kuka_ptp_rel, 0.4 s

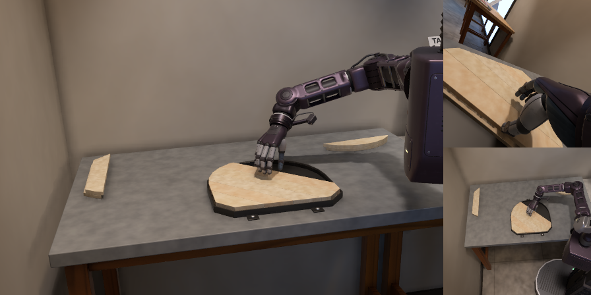R joints 63 75 -80 88 132 -59 -80, 434 -301 48, 1 17 -99, 29 94 17, 56, tips 13 7 105, 17 76 106, 3 76 106, -11 76 102, -23 78 91. Torso joints 658. Base. Camera 187 912 527, 29 -90 -32, -95 -29 -5

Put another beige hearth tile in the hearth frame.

PTP_REL {A1 6.32, A2 1.34, A3 0.96, A4 6.78, A5 -10.78, A6 -3.11, A7 13.31}
GRIP(61.2)
SET_thumb({thumb_x -1.0, thumb_y -6.0, thumb_z -0.1})
